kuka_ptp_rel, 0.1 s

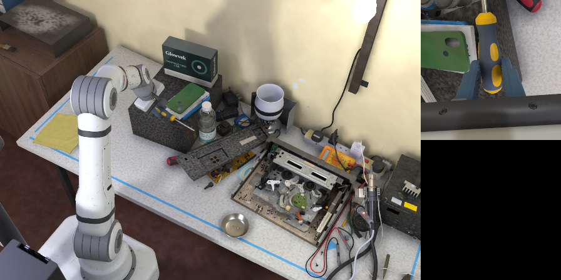R joints -20 24 107 -20 34 134, 602 157 240, 33 -8 -94, -93 14 -33, 26. Torso joints 483. Camera -329 -577 1476, 56 32 -77, 48 -88 -1

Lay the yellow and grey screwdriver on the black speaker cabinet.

PTP_REL {A1 -1.00, A2 0.74, A3 -1.35, A4 -0.07, A5 0.82, A6 0.89}
GRIP(0.4)
